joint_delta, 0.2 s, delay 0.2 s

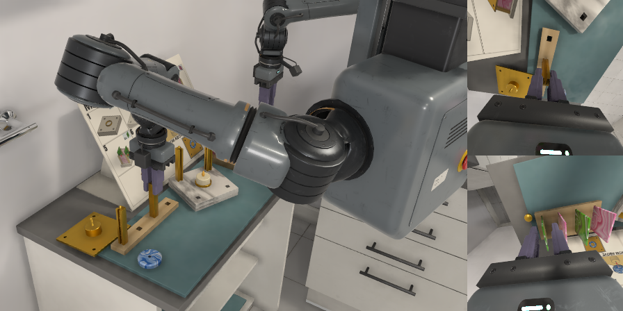R joints 108 38 -118 85 -75 15 120, 555 -290 160, 0 0 -100, -27 96 0, 28. L joints 108 32 -122 103 -65 10 -95, 485 187 115, 0 1 -100, -96 -28 0, 15. Torso joints 604. Camera -307 769 824, 58 -62 -53, -71 -70 6

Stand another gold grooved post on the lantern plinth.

L532485533539487516484485
